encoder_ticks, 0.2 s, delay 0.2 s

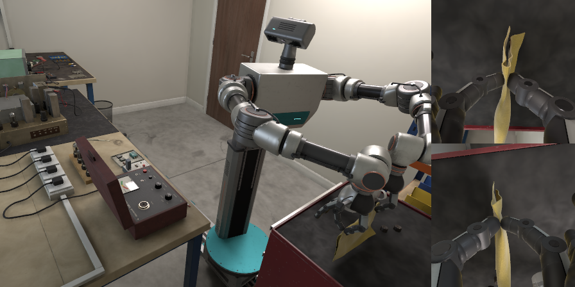R joints 94 21 -95 61 -85 88 25, 664 -133 1098, 1 0 -100, -97 -25 -1, 0, tips 0 -12 144, 23 77 145, 0 5 145, -23 78 145. L joints 106 13 -118 68 -66 74 62, 619 54 1098, 0 0 -100, 97 25 0, 0, tips 0 12 144, 23 -78 145, 0 -5 145, -23 -77 145. Torso joints 801. Base. Camera 1052 -792 1682, -78 39 -48, 39 92 11
3114,2289,964,2738,1076,3050,2329,0,0,-12,144,23,77,145,0,5,145,-23,78,145,3254,2195,707,2821,1299,2895,2759,0,0,12,144,23,-78,145,0,-5,145,-23,-77,145,801,0,0,2048

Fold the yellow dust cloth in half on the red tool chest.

3139,2386,960,2939,1089,3055,2432,0,0,-6,141,23,77,146,0,-6,140,-23,78,145,3298,2215,718,2972,1291,2878,2877,0,0,5,141,23,-78,145,0,6,140,-23,-78,145,804,0,0,2048
